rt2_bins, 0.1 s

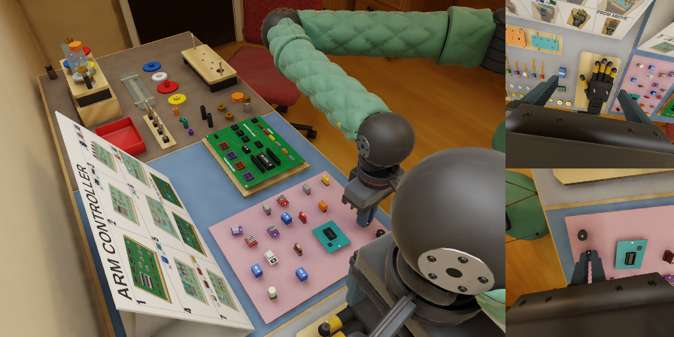R 601 -96 26, -1 0 -100, 98 17 -1, 8. L 806 148 233, 0 0 -100, 0 -100 0, 110. Camera 975 213 628, -29 -65 -71, -89 46 -6

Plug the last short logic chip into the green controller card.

0 130 120 134 128 128 128 255 128 128 128 128 128 128 0
